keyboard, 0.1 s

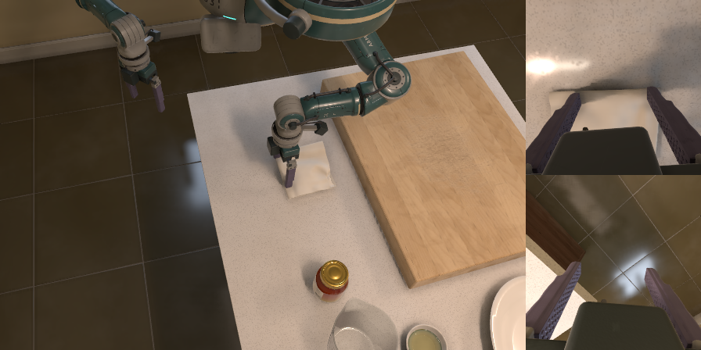R -276 947 792, 0 100 0, -85 0 52, 77. L 74 1007 625, 0 100 1, -30 -1 95, 80. Camera 1029, 2 86 52, 100 -2 0

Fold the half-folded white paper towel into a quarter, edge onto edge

L> d2 r12 s3 q2
